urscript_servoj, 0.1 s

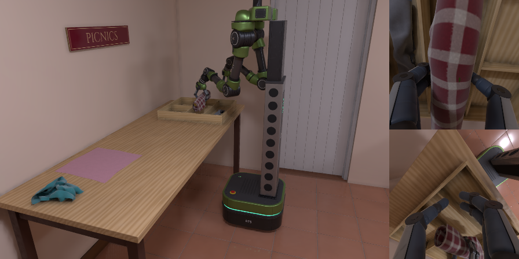R joints 18 -22 146 -12 -86 -164, 326 -327 203, 0 0 -100, -79 61 0, 19, tips 0 -19 146, 12 17 147, -12 18 147. L joints -44 14 95 -27 -79 -138, 483 -104 127, 0 0 -100, 100 0 0, 45, tips 0 28 144, 12 -35 146, -12 -34 146. Torso joints 708. Base. Camera -312 2136 726, 34 -88 -34, -94 -35 -3
servoj([0.3180, -0.3894, 2.5489, -0.2147, -1.4923, -2.8623]) # right
rq_move(216) # right
set_thumb([0.000, -0.019, 0.146]) # right
set_index([0.012, 0.017, 0.147]) # right
set_middle([-0.012, 0.018, 0.147]) # right
servoj([-0.7743, 0.2445, 1.6598, -0.4721, -1.3874, -2.4066]) # left
rq_move(163) # left
set_thumb([0.000, 0.028, 0.144]) # left
set_index([0.012, -0.035, 0.146]) # left
set_middle([-0.012, -0.034, 0.146]) # left
set_torso([0.708])
set_base([0.000, 0.000, 0.0000])

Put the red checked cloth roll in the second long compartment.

servoj([0.3183, -0.3907, 2.5493, -0.2143, -1.4911, -2.8623]) # right
servoj([-0.7735, 0.2378, 1.6274, -0.4755, -1.3514, -2.3892]) # left
rq_move(192) # left
set_thumb([0.000, 0.004, 0.136]) # left
set_index([0.012, -0.013, 0.141]) # left
set_middle([-0.012, -0.015, 0.141]) # left
set_base([0.000, 0.000, 0.0001])
